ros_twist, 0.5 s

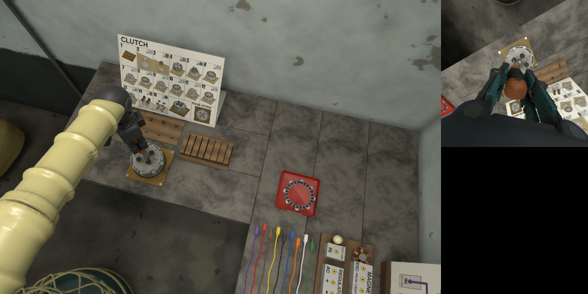R 773 -186 269, 0 3 -100, 56 83 3, 31. Base. Camera 543 -581 1071, 37 17 -91, 41 -91 0

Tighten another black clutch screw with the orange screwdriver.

twist: {linear: {x: -0.007, y: 0.000, z: 0.005}, angular: {x: -0.02, y: 0.00, z: -1.88}}
gripper: {position: 0.000}
cmd_vel: {linear: {x: 0.000, y: 0.000}, angular: {z: 0.000}}
